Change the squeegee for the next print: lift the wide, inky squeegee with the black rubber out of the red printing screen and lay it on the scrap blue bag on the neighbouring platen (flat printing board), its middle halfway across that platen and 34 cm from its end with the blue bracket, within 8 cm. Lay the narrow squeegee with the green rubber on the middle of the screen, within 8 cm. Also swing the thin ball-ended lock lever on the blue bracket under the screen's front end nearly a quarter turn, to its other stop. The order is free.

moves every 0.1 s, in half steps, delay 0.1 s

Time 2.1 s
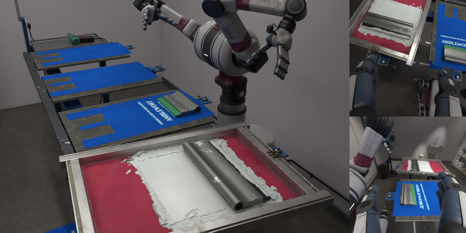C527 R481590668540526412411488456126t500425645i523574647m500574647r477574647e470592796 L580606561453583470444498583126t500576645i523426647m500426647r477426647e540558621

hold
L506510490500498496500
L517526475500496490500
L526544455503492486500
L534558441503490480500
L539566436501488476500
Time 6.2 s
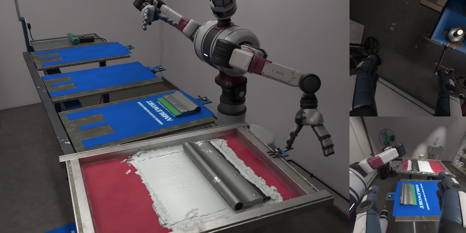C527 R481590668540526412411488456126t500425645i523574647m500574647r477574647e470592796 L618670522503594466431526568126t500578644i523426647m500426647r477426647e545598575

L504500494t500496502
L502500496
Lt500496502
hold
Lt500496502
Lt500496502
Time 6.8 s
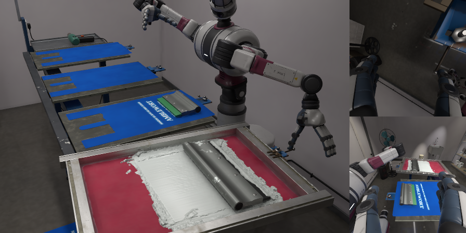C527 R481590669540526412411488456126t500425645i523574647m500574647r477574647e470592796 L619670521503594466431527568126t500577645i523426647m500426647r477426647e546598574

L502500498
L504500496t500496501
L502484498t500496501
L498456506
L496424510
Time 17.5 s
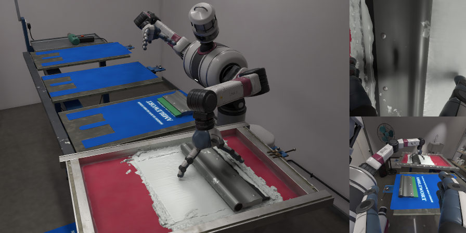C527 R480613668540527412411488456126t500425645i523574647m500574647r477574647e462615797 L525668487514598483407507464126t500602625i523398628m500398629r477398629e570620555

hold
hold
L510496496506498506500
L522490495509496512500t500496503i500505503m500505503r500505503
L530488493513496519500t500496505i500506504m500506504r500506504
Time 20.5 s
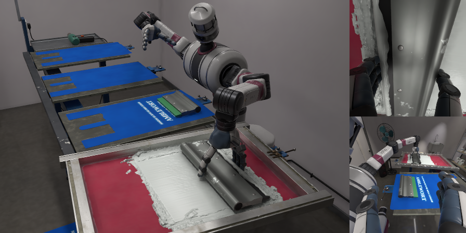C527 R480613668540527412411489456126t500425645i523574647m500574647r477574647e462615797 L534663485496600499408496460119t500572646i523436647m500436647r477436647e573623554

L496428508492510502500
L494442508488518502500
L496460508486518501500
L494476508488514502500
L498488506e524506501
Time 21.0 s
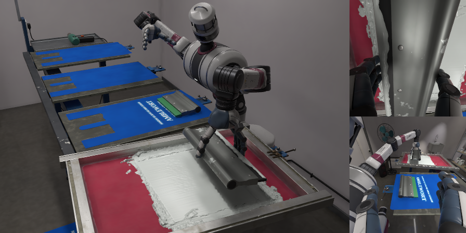C527 R480613668540526412411488456126t500425645i523574647m500574647r477574647e462615797 L533649486495599491404492471119t500572646i523436647m500436647r477436647e573616557

L498496502498502500500
hold
hold
hold
hold
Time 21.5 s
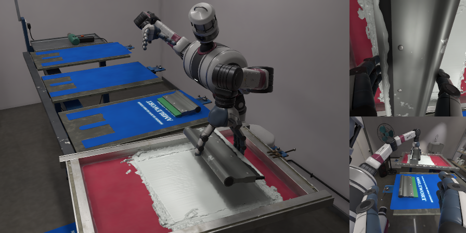C527 R480613668540527412411488456126t500425645i523574647m500574647r477574647e462615797 L532648487495599489404492474119t500572646i523436647m500436647r477436647e575617556

L498490506494506502500
L492480512488512502500
L485470521480520501500
L477466529476526501500
L470464537478530499500
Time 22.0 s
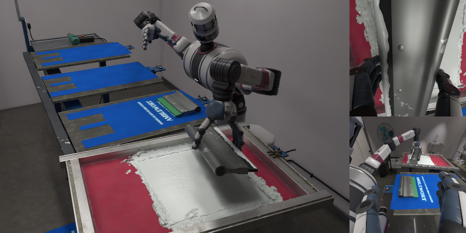C527 R480613668540527412411488456126t500425645i523574647m500574647r477574647e462615797 L530644490492598479402489485119t500572646i523436647m500436647r477436647e581619556

L462466544484534497500e512518496
L456472550490538496500e498516496
L454482550494538494500e488510496
L454486550496538494500e484510495
L452488552498538494500
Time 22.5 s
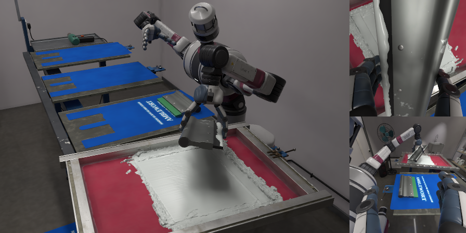C527 R480613668540527412411489456126t500425645i523574647m500574647r477574647e462615797 L519638502487595471402493519119t500572646i523436647m500436647r477436647e584624555

L454492554498538492500
L452494554498540492500
L452496552498540494500
L452498552498538494500
L452498552496538494500
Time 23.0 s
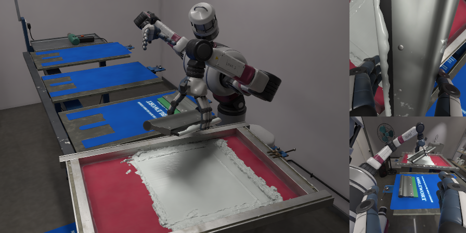C527 R480613668540527412411488456126t500425645i523574647m500574647r477574647e462615797 L506637516484595474415500553119t500572646i523435647m500436647r477436647e580622555

L452496554496538494500
L452496552498538494500e472496501
L454498552498540494500t500473506e472496501
L452498552496540494500
L452494554496538496500
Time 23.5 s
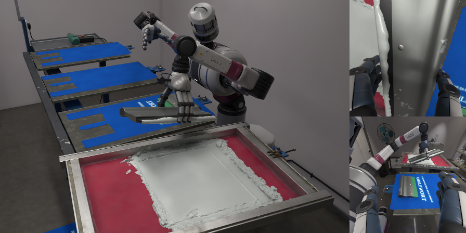C527 R480613668540527412411489456126t500425645i523574647m500574647r477574647e462615797 L493637530481595477440508579119t500572646i523436647m500436647r477436647e573620555

L454496554496538496500
L452500552496538496500
L452498552496538494500
L454496554496540494500
L454496552496540496500e462494506
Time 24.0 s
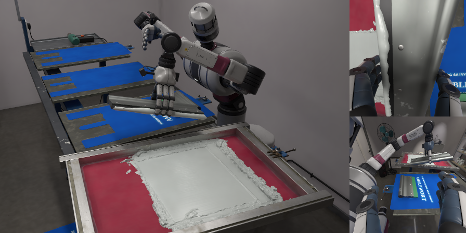C527 R480613668540527412411489456126t500425645i523574647m500574647r477574647e462615797 L481637544479596480472514595119t500572646i523436647m500436647r477436647e565616557

L452496552494538498500
L452498552494538496500
L452496554494538496500
L454498552496538496500
L454498552496540498500
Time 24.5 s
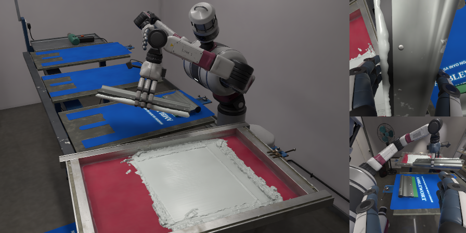C527 R480613668540527412411489456126t500425645i523574647m500574647r477574647e462615797 L468636558476595482508520598119t500572646i523436647m500436647r477436647e555614560

L454500552494540498500
L452502552494538498500
L452508552494538496500
L454514550496538494500
L456518548498536490500
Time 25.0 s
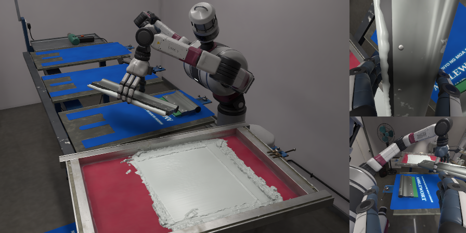C527 R480613668540527412411488456126t500425645i523574647m500574647r477574647e462615797 L455638572474596487543524587119t500572646i523436647m500436647r477436647e544611565

L460522544501536486500
L464526539505534482500e441510528
L469532529507530478500e437518529
L473534523509528474500
L479536519509526474500
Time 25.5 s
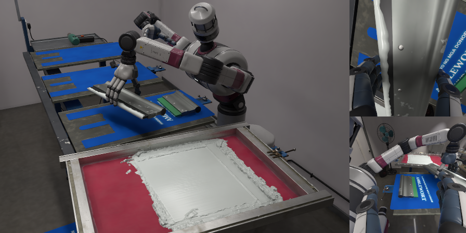C527 R480613668540527412411489456126t500425645i523574647m500574647r477574647e462615797 L446646582487599496571512570119t500572646i523436647m500436647r477436647e529613572

L483542517507528478500e453514532
L488552511505532484500e465512523
L492558508502530490500e482522505
L498560504502526496500e494526490
L500550500500516500500
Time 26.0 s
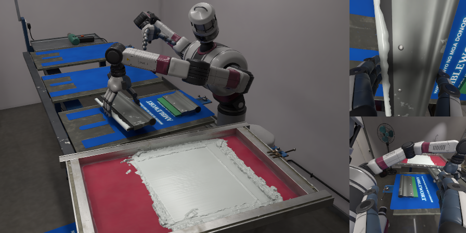C527 R480613668540527412411489456126t500425645i523574647m500574647r477574647e462615797 L442660586503600502587496548119t500572646i523436647m500436647r477436647e518617579

L502538500500506500500t500480505i500510502m500511502r500511502
L502518502t500494502i500503501m500504501r500504501
Lt500501500i500499500m500499500r500499500
Lt500502500i500498500m500498500r500498500
Lt500503499i500497500m500497500r500497500
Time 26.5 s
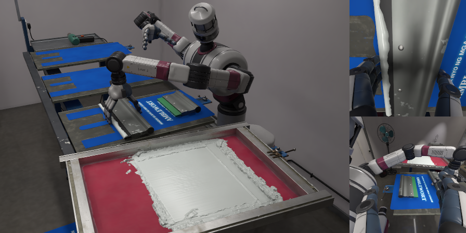C527 R480613668540526412411488456126t500425645i523574647m500574647r477574647e462615797 L443667586504600502590496544122t500575645i523435647m500435647r477435647e519621577

Lt500503499i500496500m500496500r500496500
Lt500511493i500486496m500486496r500485495
Lt500509495
Lt500505497
Lt500500499i500496498m500496498
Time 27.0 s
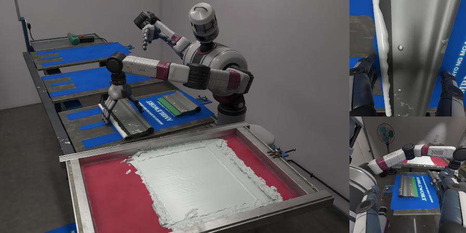C527 R480613668540526412411489456126t500425645i523574647m500574647r477574647e462615797 L442667586503600502590496544126t500583641i523422644m500422644r477421643e519621577

Lm500498499
Lt500499500
Lt500501500
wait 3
L500474500
L502444500
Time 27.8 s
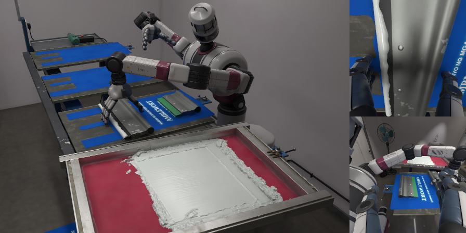C527 R480613668540527412411489456126t500425645i523574647m500574647r477574647e462615797 L443667586504600502590496544126t500583641i523419643m500419643r477419642e519621577

L510418506500500502500
L523408513498500504500
L547416524498500508500
L569434533496500510500
L586456540496500512500
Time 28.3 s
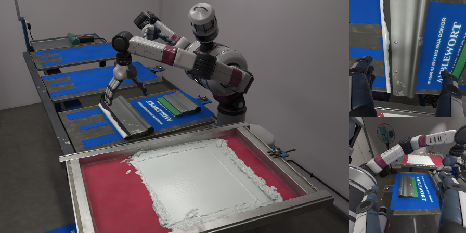C527 R480613668540526412411489456126t500425645i523574647m500574647r477574647e462615797 L449646589499600500590501544126t500583641i523419643m500419643r477419642e524611578

L592474546498500512500
L596488548500500508500e580496459
L598496548500500506500e570504465
L598500548e565502473
L598500550e559496482
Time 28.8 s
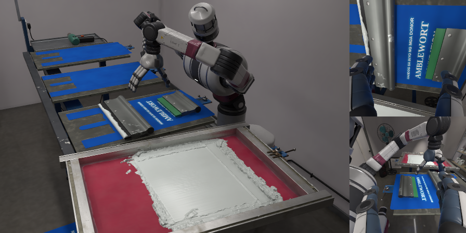C527 R480613668540526412411489456126t500425645i523574647m500574647r477574647e462615797 L474641601489599497589511544126t500583641i523419643m500419643r477419642e546606568

L598504550e555500484
L594508548e545508484
L586516542e537512485
L575524537e527518485
L549528524e509524486
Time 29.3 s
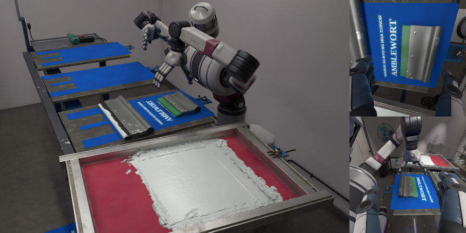C527 R480613668540526412411488456126t500425645i523574647m500574647r477574647e462615797 L496642612489599497589511544126t500583641i523419643m500419643r477419642e560607563

L524526511e498524488
L508516504
hold
hold
hold
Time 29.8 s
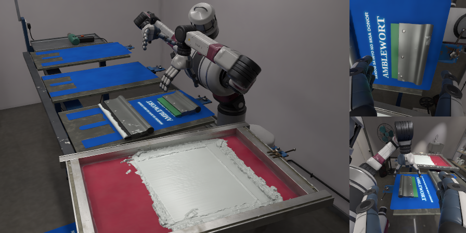C527 R480613668540526412411488456126t500425645i523574647m500574647r477574647e462615797 L503647616490599498589510544126t500583641i523419643m500419643r477419642e561611560

L494520500502500494500
L488538500505500486500
L486552499507500478500
L486556499509500474500
L492558500507500480500
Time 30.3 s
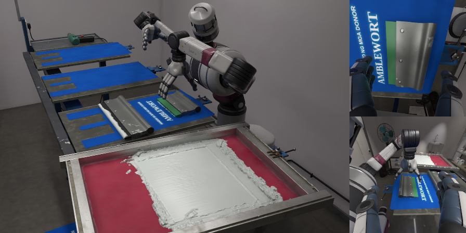C527 R480613668540527412411489456126t500425645i523574647m500574647r477574647e462615797 L501655616502600501590498544126t500583641i523419643m500419643r477419642e557613560

L496554500e486526491
L500544500e492522494
L500530500500500500500
L500516500
hold
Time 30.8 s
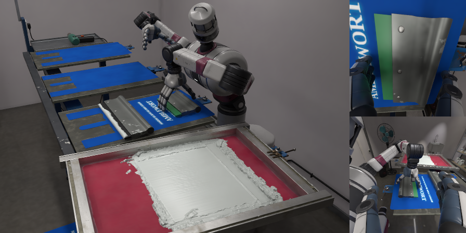C527 R480613668540527412411488456126t500425645i523574647m500574647r477574647e462615797 L501667616509600504589491544126t500583641i523419643m500419643r477419642e553618559

hold
Lt500495503i500504503m500504503r500502502
Lt500487504i500512504m500512504r500510504
Li500513504m500513504r500511504
Li500513502m500513502r500511502
Lt500498500i500511501m500512501r500511501
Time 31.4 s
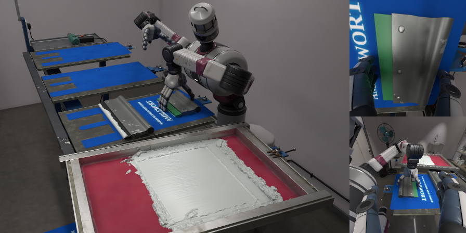C527 R480613668540526412411488456126t500425645i523574647m500574647r477574647e462615797 L501667616508600503589492544126t500573644i523426645m500426645r477426645e553618559

Lt500511496i500504501m500503501r500504501
Lt500505500i500504502m500504502r500503502
Lt500492505i500511502m500511502r500511502
Lt500483507i500514502m500514502r500513502
hold
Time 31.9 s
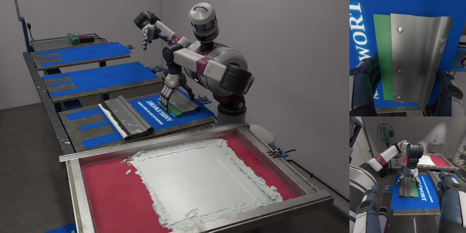C527 R480613668540526412411488456126t500425645i523574647m500574647r477574647e462615797 L501667616507600503589492544126t500577644i523433647m500433647r477433647e553618559

Lr500510501
hold
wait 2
L502500502
L502492502
L500478500
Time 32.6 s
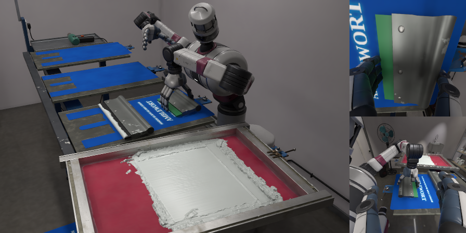C527 R480613668540526412411489456126t500425645i523574647m500574647r477574647e462615797 L501666616507600503589492544120t500574645i523436646m500436647r477436646e553618559

L500456500
L500440500
L500434498500490500500e504478510
L500440496500480502500
L502458494500480504500
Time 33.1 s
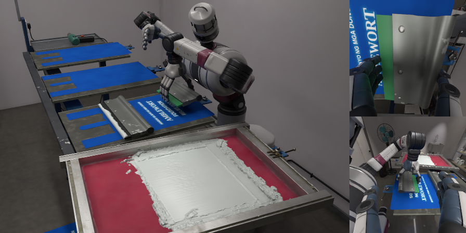C527 R480613668540526412411488456126t500425645i523574647m500574647r477574647e462615797 L501653615507600504587492548120t500575645i523436646m500436647r477437646e554613561

L502476494498486506500
L500490496498492504500
hold
hold
hold
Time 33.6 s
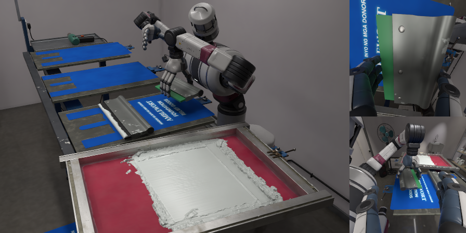C527 R480613668540526412411489456126t500425645i523574647m500574647r477574647e462615797 L501649614504600504582495556120t500575645i523436646m500436647r477437646e556611561

L502492496498496506500
L502484488496490512500
L505476480493482518500
L505472470491474524500
L508474462491472524500e543512488
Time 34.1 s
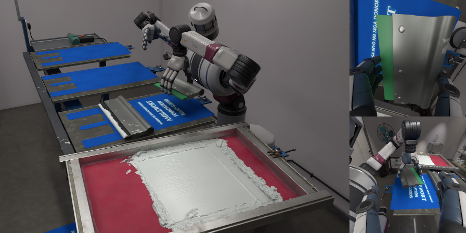C527 R480613668540526412411488456126t500425645i523574647m500574647r477574647e462615797 L501646611493600499576505564120t500575645i523436646m500437647r477437646e561610561

L508476454493470522500e533524485
L506480448495466516500e531522487
L504482442498464512500e532516491
L505486438500462508500e530514493
L507490436502462504500e526512495
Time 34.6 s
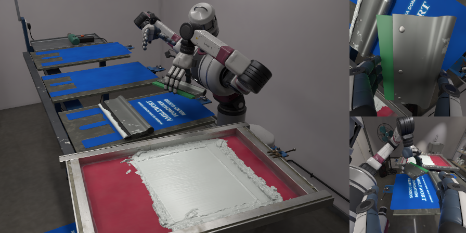C527 R480613668540526412411489456126t500425645i523574647m500574647r477574647e462615797 L502640597479597490552519583120t500575645i523437647m500437647r477437646e571615558

L507492436502462502500e526514493
L507494436502462504500e522518493
L505496434502460504500e522518493
L507498434504460504500
L507498436504462504500
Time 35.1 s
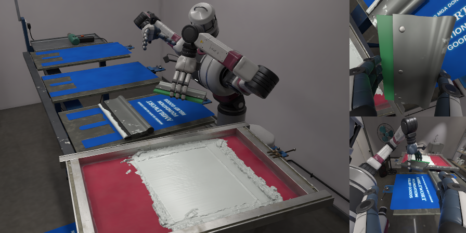C527 R480613668540526412411489456126t500425645i523574647m500574647r477574647e462615797 L503639580480597486518518597120t500575645i523437647m500437647r477437646e577619556

L507498436502462504500
L505500434502462504500
L505498434502462506500
L507498434504462506500
L507498436504462506500
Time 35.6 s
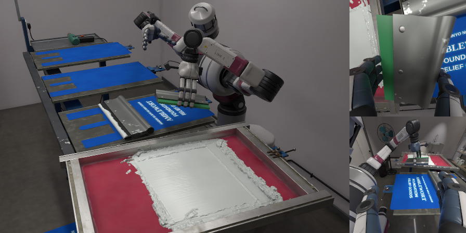C527 R480613668540526412411489456126t500425645i523574647m500574647r477574647e462615797 L505639562481597482482514597120t500575645i523437647m500437647r477437646e582622555

L507498436502462506500
L507498436502462506500
L507498434502462508500
L505498434502462508500
L505498436502462508500e498512496
